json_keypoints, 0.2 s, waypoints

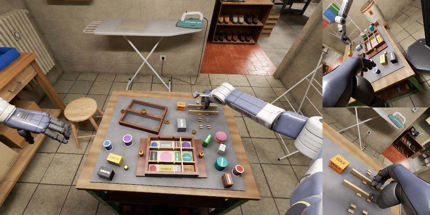R 659 -289 85, 6 0 -100, 99 -14 6, 17, tips 15 31 125, 24 63 126, 6 63 125, -10 41 66, -22 40 59. L 430 364 211, 0 0 -100, 3 100 0, 96, tips 15 12 123, 21 -106 124, 4 -106 125, -13 -107 122, -28 -104 102. Base. Camera 113 -6 697, 67 -6 -74, -9 -100 0
{"right": {"points": [652.2, -288.6, 204.4, 640.9, -286.3, 83.6, 677.0, -291.4, 85.6], "thumb": [14.8, 31.2, 124.9], "index": [24.0, 62.8, 125.6], "middle": [5.8, 62.7, 125.3], "ring": [-9.7, 40.6, 65.6], "little": [-21.5, 39.6, 59.1]}, "left": {"points": [429.4, 363.8, 331.3, 431.2, 421.7, 211.3, 427.9, 305.7, 211.4], "thumb": [15.0, 12.0, 123.1], "index": [21.1, -105.7, 124.2], "middle": [4.0, -106.2, 125.3], "ring": [-12.5, -106.9, 121.5], "little": [-28.1, -104.4, 102.2]}, "base": [0.0, 0.0, 0.000]}

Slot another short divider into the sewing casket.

{"right": {"points": [652.4, -288.3, 187.7, 641.1, -287.0, 66.9, 676.8, -292.1, 68.9], "thumb": [15.0, 31.2, 124.9], "ring": [-9.7, 40.6, 65.5], "little": [-21.3, 39.5, 58.8]}, "left": {"points": [429.7, 363.6, 331.3, 431.5, 421.5, 211.3, 428.2, 305.5, 211.3]}}
